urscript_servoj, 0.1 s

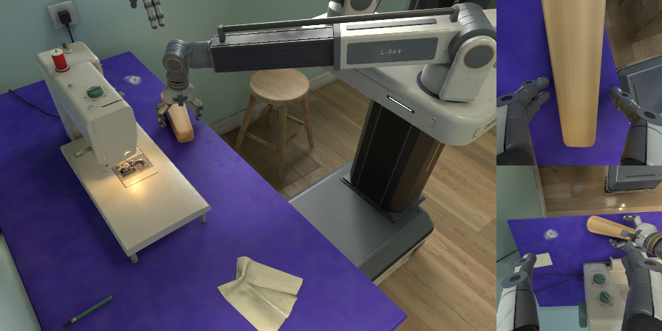R joints 38 105 191 0 -106 -128, 517 -530 292, 0 0 -100, 0 100 0, 126, tips 0 -75 146, 12 74 147, -12 74 147. L joints -44 81 276 9 -75 19, 539 -353 28, -3 -19 -98, -92 38 -4, 90, tips 0 54 146, 12 -52 147, -12 -53 146. Torso joints 605. Camera 963 535 826, -43 -55 -72, -80 61 1
servoj([0.6559, 1.8411, 0.191, -0.0007, -1.8419, -2.2269]) # right
rq_move(0) # right
set_thumb([0.000, -0.075, 0.146]) # right
set_index([0.012, 0.074, 0.147]) # right
set_middle([-0.012, 0.074, 0.147]) # right
servoj([-0.7654, 1.4185, 0.276, 0.1620, -1.3128, 0.3384]) # left
rq_move(73) # left
set_thumb([0.000, 0.054, 0.146]) # left
set_index([0.012, -0.052, 0.147]) # left
set_middle([-0.012, -0.053, 0.146]) # left
set_torso([0.605])

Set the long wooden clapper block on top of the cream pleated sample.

servoj([-0.7653, 1.4061, 0.271, 0.2506, -1.2335, 0.3761]) # left
rq_move(74) # left
set_index([0.012, -0.053, 0.147]) # left
